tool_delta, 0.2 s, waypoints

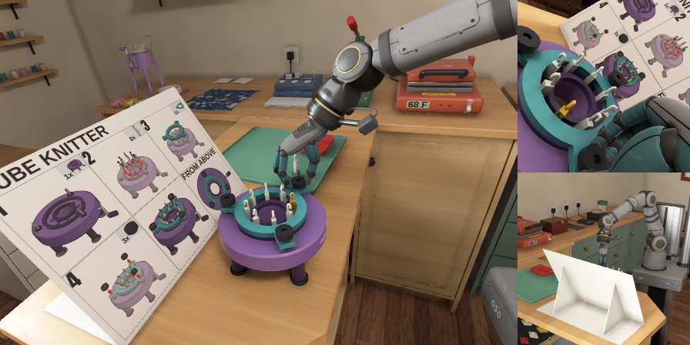R 42 304 460, 0 100 0, -100 0 -6, 18, tips 13 24 104, 18 56 105, 3 54 105. Base. Camera 425, -6 52 85, 99 11 0

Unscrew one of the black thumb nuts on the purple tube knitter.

R501501500500501496485t501518494i499487496m500495498 B500500500
